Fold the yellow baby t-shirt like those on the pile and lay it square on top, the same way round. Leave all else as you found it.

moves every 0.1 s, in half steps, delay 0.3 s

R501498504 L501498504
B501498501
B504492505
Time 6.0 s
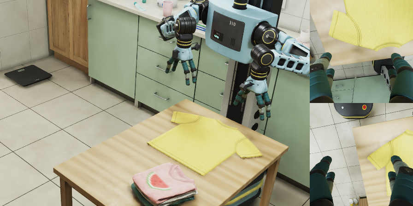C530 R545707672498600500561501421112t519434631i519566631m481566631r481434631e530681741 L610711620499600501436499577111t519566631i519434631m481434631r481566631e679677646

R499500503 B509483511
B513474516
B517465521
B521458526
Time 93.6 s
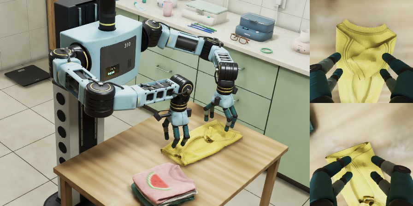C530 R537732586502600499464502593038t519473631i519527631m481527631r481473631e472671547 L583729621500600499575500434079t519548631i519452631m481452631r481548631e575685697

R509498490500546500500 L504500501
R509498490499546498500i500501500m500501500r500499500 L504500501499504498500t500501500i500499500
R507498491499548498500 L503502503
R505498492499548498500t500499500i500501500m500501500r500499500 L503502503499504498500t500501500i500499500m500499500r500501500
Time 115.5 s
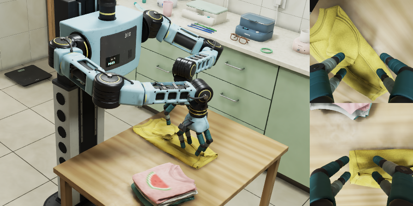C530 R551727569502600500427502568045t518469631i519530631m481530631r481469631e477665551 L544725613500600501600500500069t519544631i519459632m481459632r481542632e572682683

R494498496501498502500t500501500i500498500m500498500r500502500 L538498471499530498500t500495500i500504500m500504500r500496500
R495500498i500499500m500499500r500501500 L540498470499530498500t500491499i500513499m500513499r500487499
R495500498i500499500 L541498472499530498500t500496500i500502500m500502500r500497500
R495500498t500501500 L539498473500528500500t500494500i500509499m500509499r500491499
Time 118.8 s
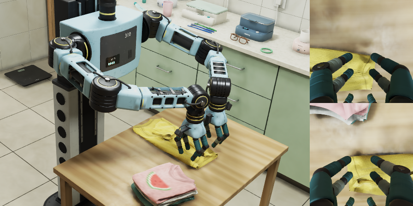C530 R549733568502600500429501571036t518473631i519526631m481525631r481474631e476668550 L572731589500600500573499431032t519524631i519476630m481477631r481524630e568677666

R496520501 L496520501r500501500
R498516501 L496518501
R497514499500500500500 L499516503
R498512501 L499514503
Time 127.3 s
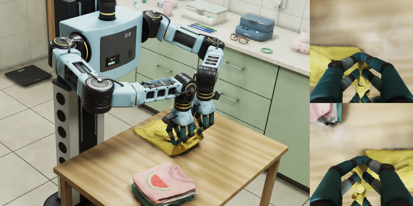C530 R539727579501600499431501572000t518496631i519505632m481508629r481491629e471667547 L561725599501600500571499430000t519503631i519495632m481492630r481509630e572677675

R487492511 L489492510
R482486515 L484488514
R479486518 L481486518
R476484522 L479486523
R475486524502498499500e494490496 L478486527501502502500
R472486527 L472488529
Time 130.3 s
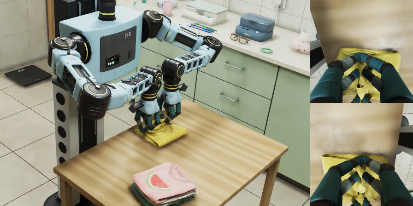C530 R510735608502600500430501572000t518496631i519505632m481508629r481491629e468672545 L532733629500600500571500429000t519503631i519495632m481492630r481509630e573684694

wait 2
R501498497 L502498495
R504498494 L505498490
R507500491 L507500489500498500500
R507500491500502500500 L507502489
R505500492 L507502491
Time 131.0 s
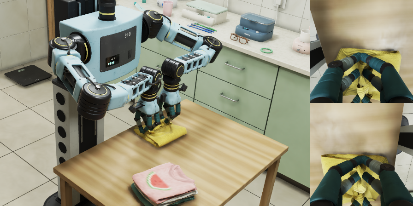C530 R510735608502600500430501572000t518496631i519505632m481508629r481491629e468672545 L533733628500600500571500429000t519503631i519495632m481492630r481509630e573684693

R504500494 L506500493
R505502496 L504502494497500499500
R503506497 L503504497
R501506497 L501506497
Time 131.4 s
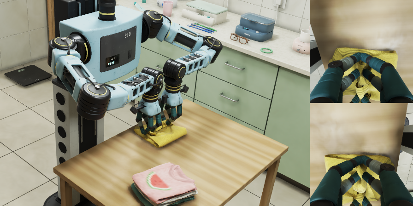C530 R511735606501600500431501572000t518496631i519505632m481508629r481491629e467672545 L534734627500600500571500430000t519503631i519495632m481492630r481509630e573684692

R499506498i500457462r500536472 L499506498i500543462
R500504500t500520486i500466474m500471481r500529481 Lt500480486i500534474m500531479r500469480
Rt500504496i500489491m500489495r500511495 L498502501t500496496i500512491m500511494r500488494
Rt500491500i500507498m500504501r500496501 Lt500509500i500493498m500496501r500503501
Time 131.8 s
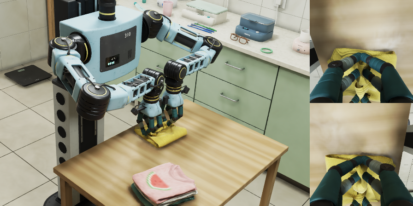C530 R512736605501600500431501572000t518496631i519505632m481508629r481491629e467672545 L535735626501600499571499430000t519504631i519495633m481492630r481509630e573684692

R498500501t500491501i500510500m500506502r500494502 Lt500509500i500491499m500494501r500505501
Rm500506502r500494502 Lt500507501m500494501r500506501
Rm500505502 Lt500504501m500495501r500505501
Ri500502500m500502500r500498500 Lr500502500
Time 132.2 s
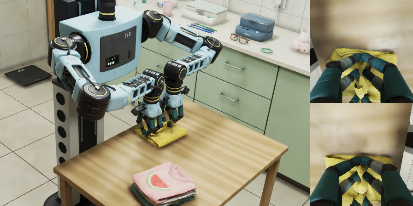C530 R512737605501600500431501572004t518489630i519509630m481511630r481489630e467673545 L535735626501600499571499430003t519510630i519491630m481489631r481511630e573684692

Rt500495500i500506500m500505500r500495500 Lt500506500i500493500m500494500r500506500
Rt500494500i500507500m500505500r500494500 Lt500506500
R498498501 L500500500t500505500
Ri500503500
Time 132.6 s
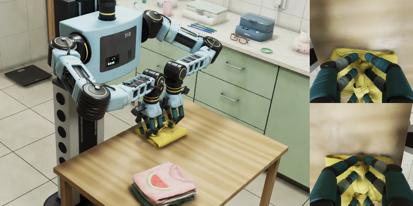C530 R512737605501600500431501572014t518485631i519515631m481516631r481484631e467673545 L535735626501600499571499430014t519515631i519485631m481483631r481516631e573684692

hold
hold
Rt500495500i500505500m500505500r500495500 Lt500506500i500494500m500494500r500506500
Rt500493500i500506500m500507500r500494500 L498498501i500493500r500507500
R500498500 Lt500505500
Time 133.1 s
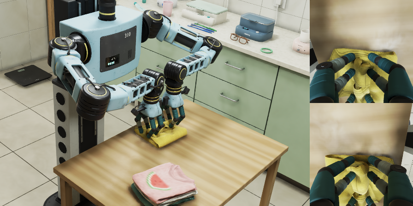C530 R512736605501600500431501572025t518480631i519521631m481520632r481479631e467672545 L535735626501600499571499430024t519520631i519480631m481479631r481520631e573684693

L498496501
hold
L498498501
Rt500495500i500506500m500505500r500494500 Lt500506500i500495500m500494500r500506500
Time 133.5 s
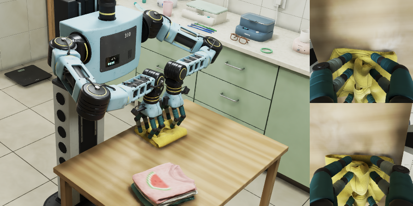C530 R512736605501600500431501572037t518473631i519526631m481527632r481474631e467672545 L535735626501600499571499430036t519526631i519473631m481474631r481526631e573684692

Rt500494500i500507500m500506500r500493500 L498498501i500494500m500493500
R496498501t500496500i500505500r500495500 L496496499m500495500
R496496501t500492500i500509500m500509500r500491500 L496494499t500508500i500491500m500491500r500509500
R496494501 L498494501
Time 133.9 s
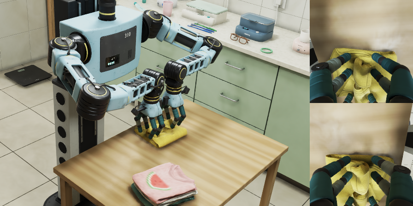C530 R512736605501600500431501572044t518469631i519530631m481530632r481470631e467672545 L535735626501600499571499430044t519531631i519470631m481470631r481530631e573684692

L498496501
hold
Lt500501500
hold
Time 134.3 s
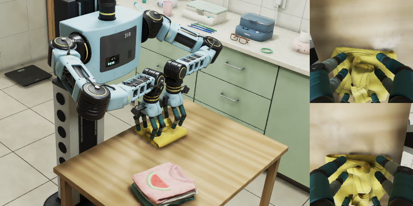C530 R512736605501600500431501572060t518462631i519538631m481538632r481462631e467672545 L535734626501600499571499430060t519538631i519462631m481462631r481538631e573684692

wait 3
R496502501 L497502503
R495504504 L495504504
R494504507 L492504507
R495504508 L492504507502500499500
R493502509 L491502510
R493500509 L491500510
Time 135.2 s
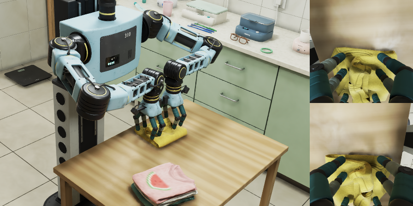C530 R512736606501600500431501572061t518461631i519539631m481539632r481462631e467672545 L534735626501600499571499430061t519539631i519462631m481461631r481539631e573684692

R491498510 L489498510
R489496510 L489496510
R487496511 L489494510
R487494511 L491492510
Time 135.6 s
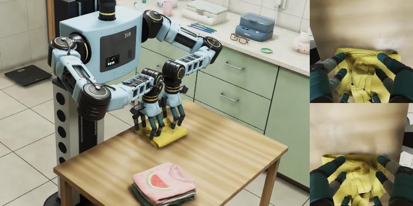C530 R511736607502600500431501572061t518461631i519539631m481539632r481462631e468673546 L533735627501600500571499430061t519539631i519462631m481461631r481539631e572685693

R490492512 L489490510
R490488512 L489488510
R489486510 L490486512
R487484511 L488484513
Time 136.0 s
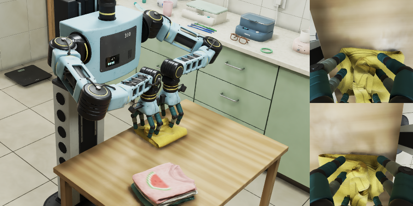C530 R509736609502600500431501572061t518461631i519539631m481539632r481462631e468673546 L532734629501600500571499430061t519539631i519462631m481461631r481539631e572684693

R487484511 L487486511
R485486512 L485488512
R486488514 L483490513
R484492514 L482490515
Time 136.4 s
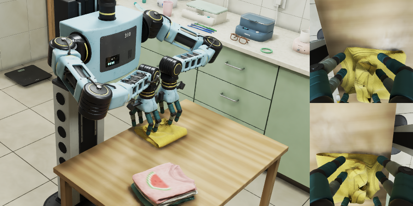C530 R507733611502600500431501572061t518461631i519539631m481539632r481462631e469672546 L530731631501600500571499430061t519539631i519462631m481461631r481539631e573684694

R485492516 L483492517
R483494517 L483494517
R483494517 L481494518
R483494517 L481494518
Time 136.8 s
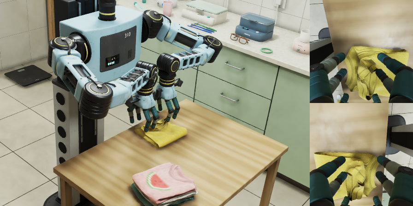C530 R505732613502600500431501572061t518461631i519539631m481539632r481462631e470672546 L528730633501600500571499430061t519539631i519462631m481461631r481539631e573684694

R488496513 L486496514
hold
hold
hold
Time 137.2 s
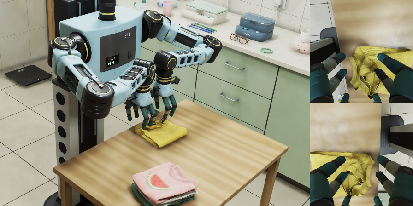C530 R503731615502600500431501572061t518461631i519539631m481539632r481462631e471672547 L525729636501600500571499430061t519539631i519462631m481461631r481539631e573684694

hold
hold
hold
hold
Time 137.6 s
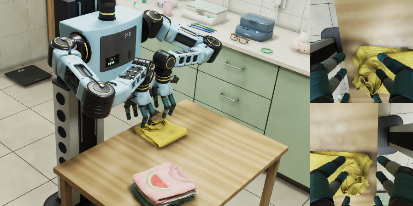C530 R502731616501600500431501572061t518461631i519539631m481539632r481462631e471672547 L524729637501600500571499430061t519539631i519462631m481461631r481539631e573684694

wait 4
L499500498
R499498498 B498500500
R502498495 L502500495 B497501500
R504498494 L502498495 B496501500
R506500493 L506498493 B495501499
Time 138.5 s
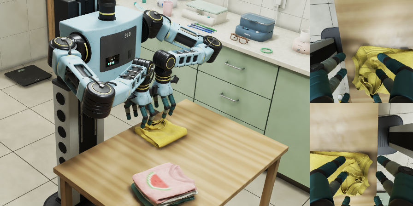C530 R502731616501600500431501572061t518461631i519539631m481539632r481462631e471672548 L524729636501600500571499430061t519539631i519462631m481461631r481539631e572684694

R509500490 L509498490 B493501499
R510500488499500498500 L510498488 B492501500
R512498487 L510498486 B492501500
R513500484 L512500485 B491502499
